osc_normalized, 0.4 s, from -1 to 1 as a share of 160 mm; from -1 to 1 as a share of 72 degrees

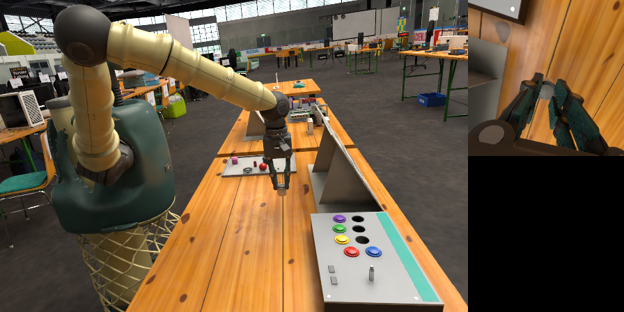R 680 -248 118, 0 0 -100, -100 -2 0, 21. Base. Camera 727 -1064 515, -21 92 -34, 98 17 -13

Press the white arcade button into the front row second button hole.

[0.282, -0.517, 0.026, 0.000, 0.000, 0.000, 0.79, 0.000, 0.000, 0.000]
